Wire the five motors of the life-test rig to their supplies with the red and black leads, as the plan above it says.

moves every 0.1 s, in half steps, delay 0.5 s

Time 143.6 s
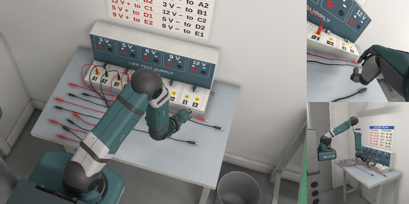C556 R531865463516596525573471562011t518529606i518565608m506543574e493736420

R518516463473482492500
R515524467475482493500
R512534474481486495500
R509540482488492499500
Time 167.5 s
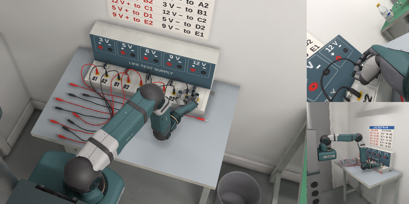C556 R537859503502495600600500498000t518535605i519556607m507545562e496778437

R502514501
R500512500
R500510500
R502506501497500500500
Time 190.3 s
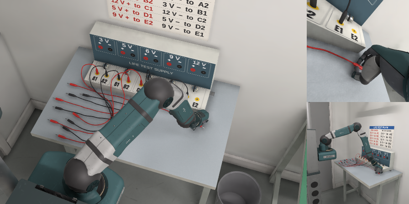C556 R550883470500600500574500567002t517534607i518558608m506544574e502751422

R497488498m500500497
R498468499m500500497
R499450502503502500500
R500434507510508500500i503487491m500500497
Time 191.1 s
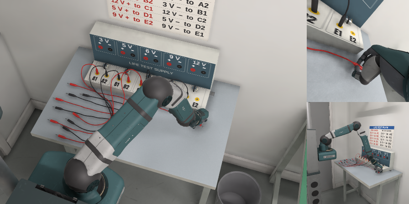C556 R549878470500600500574500567000t518536605i519555607m507544566e501748421

R499484517532522501500
R499488517532520501500
R499492517530518503500
R498492516532518504500
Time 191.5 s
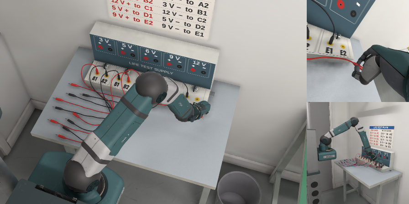C556 R549865473501599514582491557000t518536605i519555607m507544564e497738418

R498492516534518505500
R499492517534516505500
R499492517534514505500
R499494517534514505500
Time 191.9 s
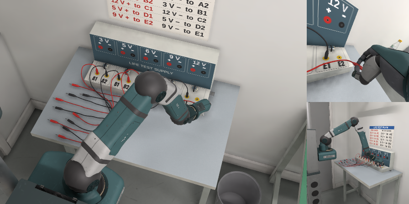C556 R549861477504593536590481540000t518536605i519555607m507545563e496738419

R499494517535512507500
R498494519535512507500
R498494519535510507500
R499494517535510507500
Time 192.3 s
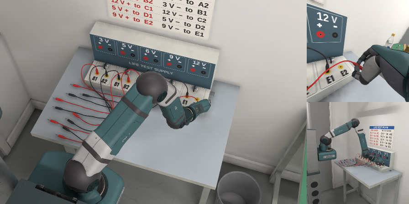C556 R549859482507582557594476523000t518536605i519555607m507545563e497741421

R501494518537508508500
R498494519537506508500
R498496519536506509500
R499496517536504509500
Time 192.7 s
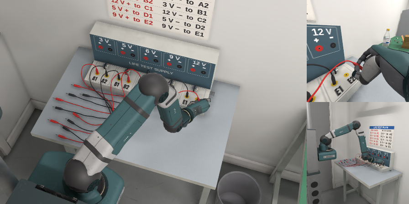C556 R549857486509565575597477508000t518536605i519555607m507545563e498746423

R501496518536504509500
R501500518536502509500
R501502518536500509500
R499504517536500509500
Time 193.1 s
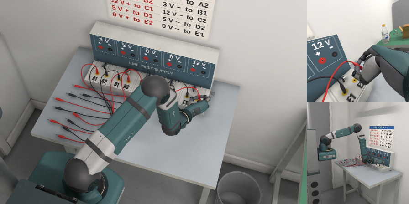C556 R549854491511543590598482497000t518536605i519555607m507545563e499753427

R501510516531498509500i503486490
R500520513524498508500
R501528508518498506500
R500528503510500503500
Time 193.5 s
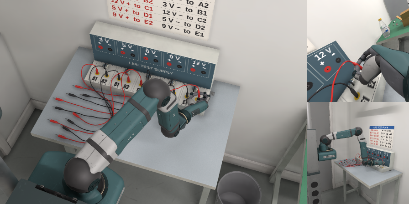C556 R549853495510519598599491491000t518536605i519555607m507545563e500762430

R502524501
R500514500
R500504500
hold
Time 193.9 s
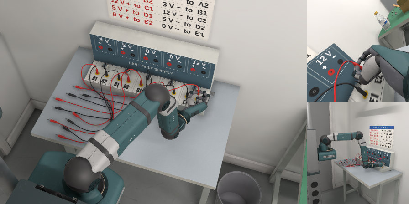C556 R549855499509499600600499491000t518536605i519555607m507545563e501772433

hold
hold
R501508506495500506500
R502514511492498511500
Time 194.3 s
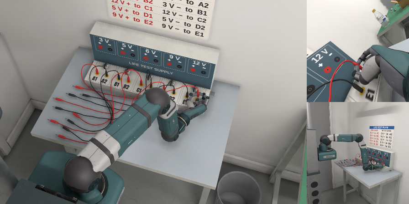C556 R549859499508496600600500491000t518536605i519555607m507545563e501779433

R501514508494500508500
R500512503498500503500
R500510500
R498508499
R498506496497500500500
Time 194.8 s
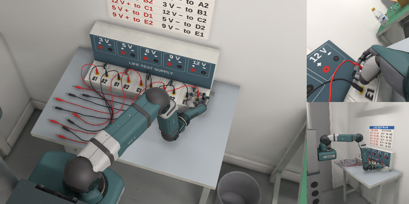C556 R549860500508498600600503492000t518536605i519555607m507545563e501779433

R499506494494500501500
R500504493
R501502496
R501502498500500500500t501512494
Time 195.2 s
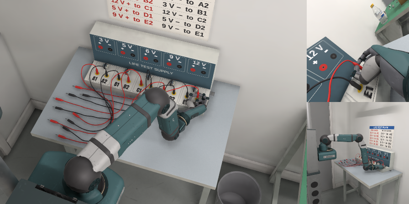C556 R549863501508500600600505492000t518536605i519555607m507545563e500780434

hold
hold
R498504499488500499500t501514493i503485488
R500508497478500496500i503484488
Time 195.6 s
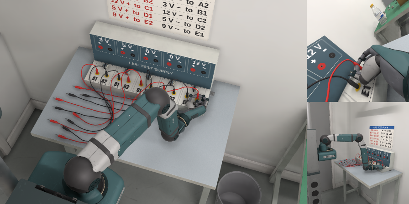C556 R549864500508502600600505491000t518536605i519555607m507545563e501779433

R501508498472498494500
R500508500474498495500t501511495i503487491
R500506500484498498500t500504498i501495497
R500500497493500500500t499499500i500501500
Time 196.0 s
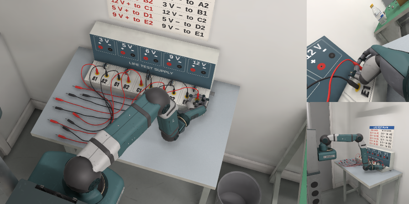C556 R549864500508503600600505491000t518536605i519555607m507545563e501779433

R500486497t499497501i500503500
R500470500t500495501i500505500
R500472503500500500500t500496501
Rt500504500i500495500m500499512
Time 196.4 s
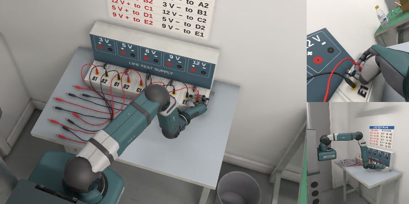C556 R549866500508521598600500492000t519536605i519556607m507545563e501774433

Rt499505500i500495500
R500504500i500495500
Rt500503500i501495500
R500504500t500500499i500498499
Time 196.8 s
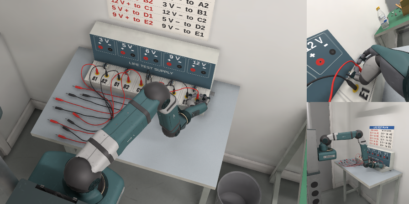C556 R549862499508522597600500492006t518532606i519559608m507545563e500769432

R500506500t500505496i501494496m500500497
R500508500t501513492i502488492
R500512500t501516491i503485491m500500497
R500518500t501517491i503484490m500500497
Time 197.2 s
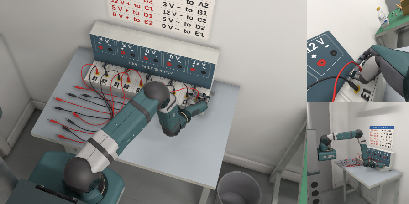C556 R549862500507523597600500492000t518535607i519555608m507544574e500768432

R500522500t501517490i503484489m500500497
R498524499m500500497
R498520499m500500497
Rt501517491
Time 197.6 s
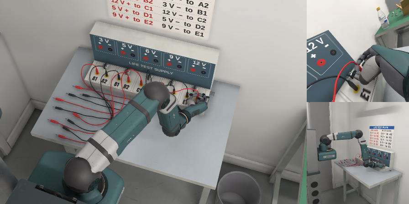C556 R549862500508522597600500492000t519537605i520553607m507544571e500769432

Rt500511495i502491493m499500500
R498516499t499500499i500503498m499500505
R498512499t498494501i498512500m500500502
R500508497t498491502i499513500m500498504
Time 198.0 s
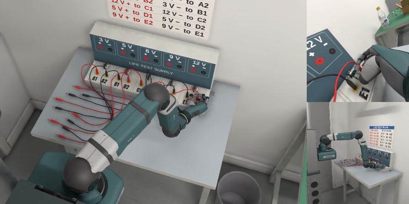C556 R549864500508522597600499492000t519537605i519553607m507544568e500771432

R500494500t497492502i498512501m500499504
R499488502t499494501i499504500m500499503
R499490502t500499500m500501502
R500496500i500498500m500501501
hold
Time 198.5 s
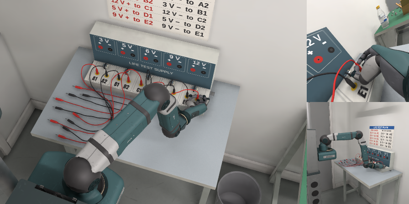C556 R549865500507523597600500492004t519533605i518560607m506544570e500771432

hold
hold
R495494484t500501500i500499500
R485486466497502500500t500504498i501496498m500500498
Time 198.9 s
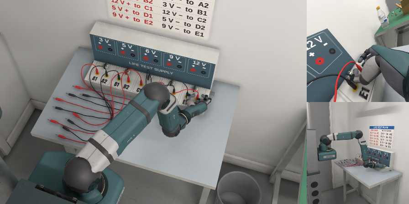C556 R549863500507523597600500492013t517527607i517567607m506543574e500770432

R461482462491498498500t500502499i500498499m500501500
R433484466487492497500t501505498i501495498m500500498
R411490475484488495500t500499501i500501501m500500501
R399494484479484494500
R393494486479480494500m500500502
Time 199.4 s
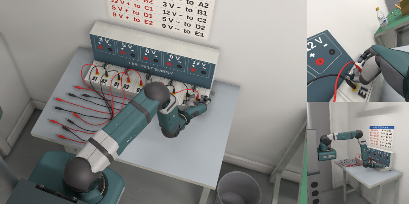C556 R548863497508523597600500492012t517528606i517566608m506543574e500769432

R393494486479478494500
R393496489479478491500
R390496492479476491500
R389496491480474493500
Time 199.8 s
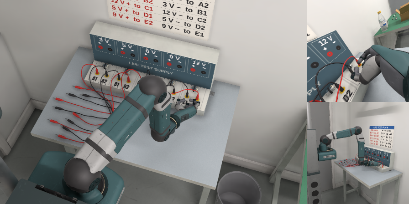C556 R533860490503533594600497498007t518531605i518563607m506543573e497760432

R387496490480472493500
R386494491480470493500
R388494492482468491500
R389494491480468490500
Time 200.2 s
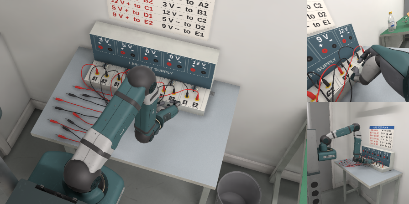C556 R511859487491548587599493514010t517529606i518565607m506543574e489752435

R392494490482468491500
R394494490483466489500
R394496490484466488500
R394500490486466489500
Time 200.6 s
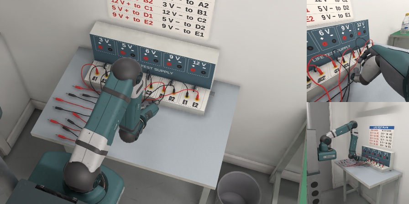C556 R487859484478561576593491535010t517529606i518565607m506543574e477745438

R397502490487466490500
R402500490486466489500
R404498490486466489500
R406496491488466489500
